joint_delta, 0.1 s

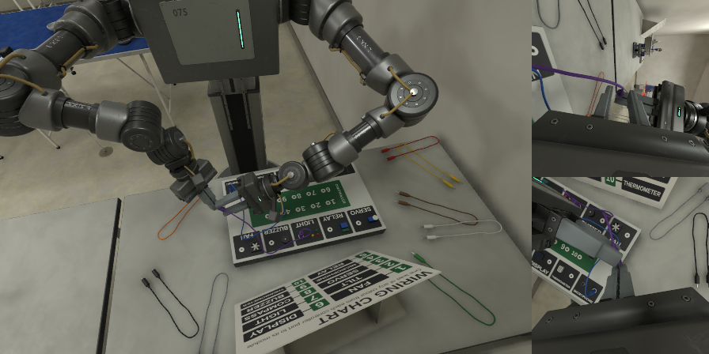R joints 97 17 -114 116 -49 -21 -49, 485 -37 178, 26 33 -91, 79 -61 0, 2. L joints 73 35 -109 105 0 4 -39, 503 -6 188, 14 -92 -36, -20 -39 90, 27. Torso joints 796. Base. Camera 862 130 831, -57 -2 -82, 5 100 -6

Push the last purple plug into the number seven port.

R501500500500500500500498 L505496494499505497504500 B500500500
